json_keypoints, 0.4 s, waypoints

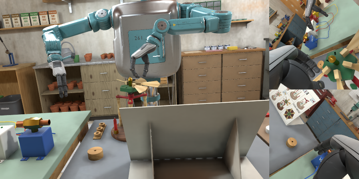R 458 -380 242, 0 1 -100, 93 37 0, 96, tips 15 -12 123, 21 106 124, 4 106 125. L 421 -36 288, 5 -2 -100, -48 88 -4, 20, tips 15 -29 124, 21 -64 125, 4 -64 125. Base. Camera 1400 2 469, -97 -7 -25, -5 100 -8
{"right": {"points": [457.7, -380.5, 362.2, 404.0, -401.2, 242.0, 511.8, -358.4, 242.4], "thumb": [15.0, -12.2, 122.7], "index": [21.5, 105.5, 124.3], "middle": [4.1, 106.2, 125.4]}, "left": {"points": [415.4, -33.8, 407.3, 411.8, -18.1, 286.8, 431.1, -53.3, 288.3], "thumb": [15.0, -29.3, 123.9], "index": [21.0, -64.5, 125.4], "middle": [4.1, -64.4, 125.0]}, "base": [0.0, 0.0, 0.000]}

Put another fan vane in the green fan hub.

{"right": {"points": [457.7, -379.8, 362.8, 404.1, -400.6, 242.6, 511.9, -357.9, 243.1], "thumb": [15.1, -12.3, 122.7], "index": [21.4, 105.6, 124.6], "middle": [4.1, 106.4, 125.3]}, "left": {"points": [407.9, 127.0, 362.2, 404.7, 144.3, 241.7, 418.1, 106.2, 242.7], "thumb": [15.2, -29.1, 123.9], "index": [21.0, -63.8, 125.4], "middle": [4.4, -64.6, 125.0]}}
